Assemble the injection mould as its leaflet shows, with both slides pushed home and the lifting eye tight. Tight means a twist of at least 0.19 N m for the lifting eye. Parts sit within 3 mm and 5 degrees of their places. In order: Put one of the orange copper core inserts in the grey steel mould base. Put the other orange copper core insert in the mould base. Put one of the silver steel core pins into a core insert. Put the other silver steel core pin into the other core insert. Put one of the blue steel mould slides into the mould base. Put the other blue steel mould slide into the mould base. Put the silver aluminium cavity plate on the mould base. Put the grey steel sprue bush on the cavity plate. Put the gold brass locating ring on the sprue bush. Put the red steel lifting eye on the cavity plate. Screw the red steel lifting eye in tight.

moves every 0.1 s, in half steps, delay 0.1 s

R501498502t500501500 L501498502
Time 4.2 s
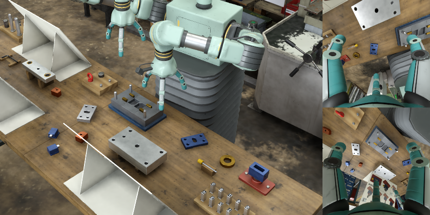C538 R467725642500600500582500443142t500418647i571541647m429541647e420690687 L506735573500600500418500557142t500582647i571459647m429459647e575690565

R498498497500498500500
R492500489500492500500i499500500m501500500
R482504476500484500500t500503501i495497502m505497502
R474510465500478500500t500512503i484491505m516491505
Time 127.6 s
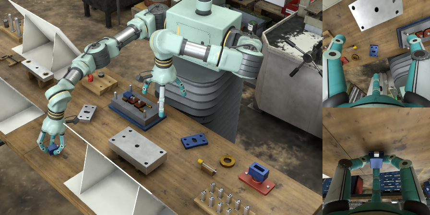C538 R398800568477596485509486401027t500477646i520513647m485509645e440740642 L506743573500600500418500557142t500582647i571459647m429459647e575697565

R506496508
hold
hold
hold
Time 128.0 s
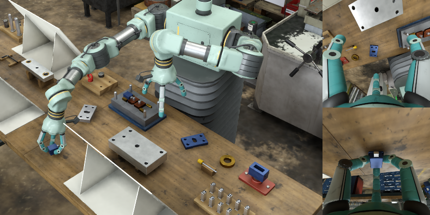C538 R398800569477596485508486401027t500477646i520512647m485509645e440740643 L506743573500600500418500557142t500582647i571459647m429459647e575697565

hold
R504494505i492489494
R504490505
R504484505
R504478505
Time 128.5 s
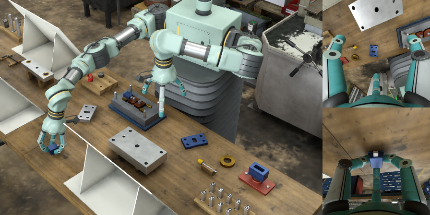C538 R398799568478596485508487401027t500477646i521511647m486510645e440740643 L506743573500600500418500557142t500582647i571459647m429459647e575697565

R505474506t500507497i490491495m501498499
R507472510
R510470510t500508497i489490494m501497499
R511468512t500509496i488489493m503496498
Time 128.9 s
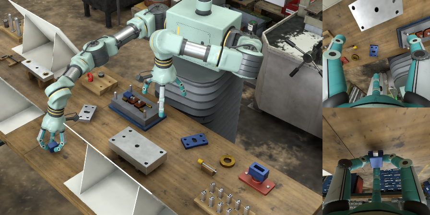C538 R399796569477596485509487401027t500477646i521511647m486509645e438738644 L506743573500600500418500557142t500582647i571459647m429459647e575697565

R511470512t500510496i486489493m504496498
R512474513i486488492m505496497
R511482512
R510486510t500511496m504497498
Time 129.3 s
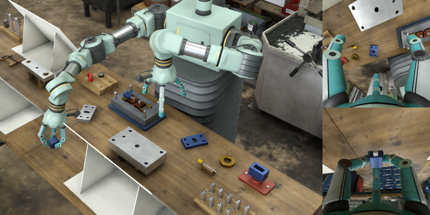C538 R400792570477596485509486401026t500477646i521511647m486508644e435736647 L506743573500600500418500557142t500582647i571459647m429459647e575697565

hold
hold
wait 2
Rm503497499
R502494503
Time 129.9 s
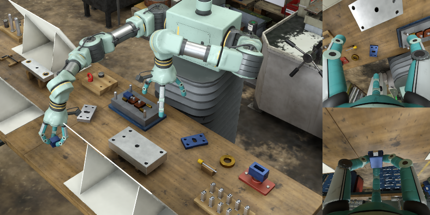C538 R401791570477596485509487401026t500477646i521511647m486508644e435736647 L506743573500600500418500557142t500582647i571459647m429459647e575697565

R501496502
hold
hold
hold
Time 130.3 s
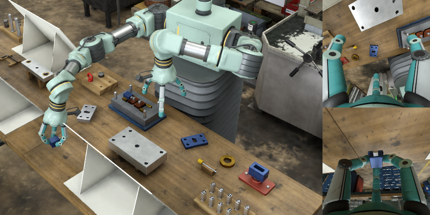C538 R400791570477596485508486401026t500477646i521511647m486508645e435736647 L506743573500600500418500557142t500582647i571459647m429459647e575697565

Rt501511495i485487491m502498498
hold
R504494505
R509490508500498500500t500510496i485492493m508495496
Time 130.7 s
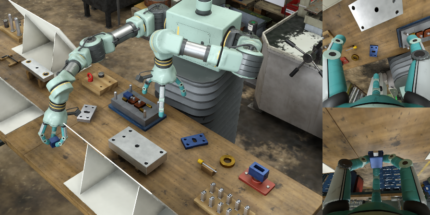C538 R400791570477596485509486401026t500477646i521512647m486509644e435736647 L506743573500600500418500557142t500582647i571459647m429459647e575697565

R514486515500494500500
R521482522501490502500
R527478530503486500500i489491494m506497497
R538472534503480500500
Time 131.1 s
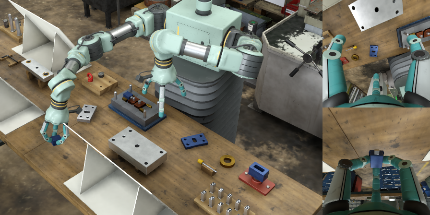C538 R403790572478596484513487402023t500478646i518512646m487507644e431735651 L506743573500600500418500557142t500582647i571459647m429459647e575697565

R544466539503476500500
R548466541504474502500i490490494
R548466544506472501500
R551468544506470501500
